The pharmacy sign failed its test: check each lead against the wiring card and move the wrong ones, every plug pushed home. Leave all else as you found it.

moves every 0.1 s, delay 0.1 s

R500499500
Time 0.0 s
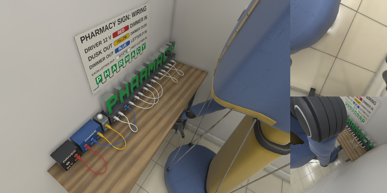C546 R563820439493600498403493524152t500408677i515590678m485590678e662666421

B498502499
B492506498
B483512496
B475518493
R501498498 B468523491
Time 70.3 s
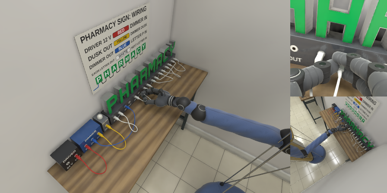C546 R498684429419527552551487585000t500490674i515499675m485514678e670672342

R500498499
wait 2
R498500499
R497500500
R497500501
R497499502
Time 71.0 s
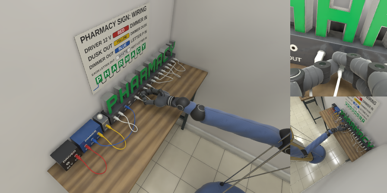C546 R497684429419527552551487585000t500490674i515499675m485514678e669672342

R497499501
R497499501
R496499501
R495498501
R495498501
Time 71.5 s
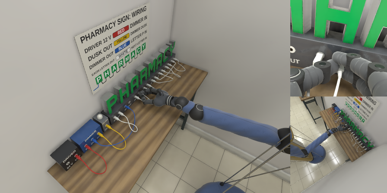C546 R495684430419527552551487585000t500490674i515499675m485514678e667672343

R496499502
R495499502
R495498503
hold
hold
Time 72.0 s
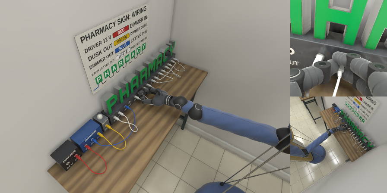C546 R494684431419527552551487585000t500490674i515499675m485513678e666672344

R499499500t500522488m500477490e501500506
R500499499t500515492i500494496m500483493
R501499499t500502499i500508501m500495498
R501498498t500493502i500517503m500502500
R504496497t500491502i500517503m500503500
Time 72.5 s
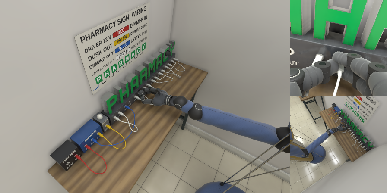C546 R495684431419527552551487585000t500489674i515502675m485514678e667672345

R507494494t500491502m500503500
R508491493
R507488494t500499501i500502501
R504491496t500501500
hold
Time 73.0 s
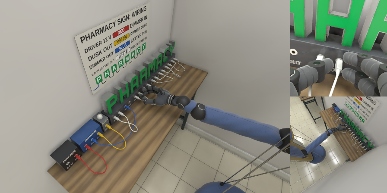C546 R498681429419527552551487585015t500480677i515517678m485517678e670672342

hold
R499493494502500499500
R499487488503500498500
R497485482504500498500
R494487478505500497500
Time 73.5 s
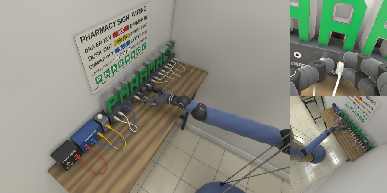C546 R497677426420527553550484585014t500481677i515517678m485517678e669672340

R490489475505500496500
R487491473505501496500
R484492472506501497500e483498485
R481493470506501496500
R481495469506500496500e482498492
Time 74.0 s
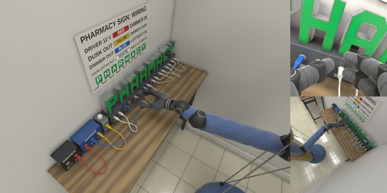C546 R491673412422527556549472582014t500481677i515517678m485517678e661671331

R481497467506500496500e485500507
R482501468507501495500e484500512
R480502468507501495500e480499514
R479503469506500496500e478498513
R479504471506500496500e477498515
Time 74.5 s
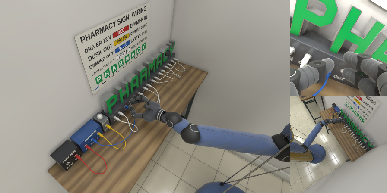C546 R480673395424526560547458578014t500481677i515517678m485517678e652671336

R480504473505500496500e476497507
R482504476505500496500e476496506
R483504477505500496500e476496512
R485506479504500497500e476496516
R486507484504501497500e477495518
